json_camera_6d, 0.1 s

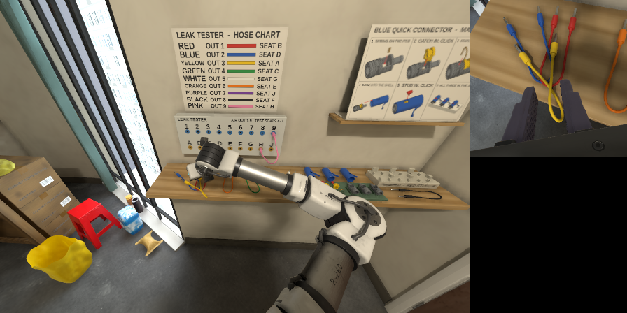R -130 69 611, -31 30 90, 89 -26 38, 27. Base. Camera 1365, 0 -84 -54
{"arm": {"position": [-0.130, 0.069, 0.611], "rotation": [-0.348, -0.919, 0.186, 0.886, -0.258, 0.385], "gripper": 0.027}, "base": [0.000, 0.000, 0.000]}

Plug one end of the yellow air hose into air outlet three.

{"arm": {"position": [-0.172, 0.086, 0.632], "rotation": [-0.440, -0.896, 0.063, 0.771, -0.341, 0.538], "gripper": 0.023}, "base": [0.000, 0.000, 0.000]}
